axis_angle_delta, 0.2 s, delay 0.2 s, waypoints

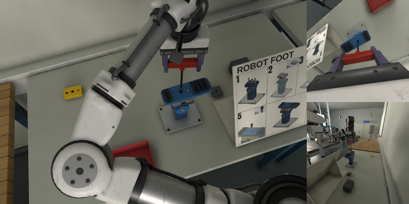R 630 -95 294, 0 0 -100, 58 81 0, 75. Base. Camera 330 163 785, 45 -23 -86, -57 -82 -8

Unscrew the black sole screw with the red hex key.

position: 0.1 -0.1 -1.6; rotation: 0.00 0.00 -1.00 14.3; gripper: 6.6
base: 0.0 0.0 0.0
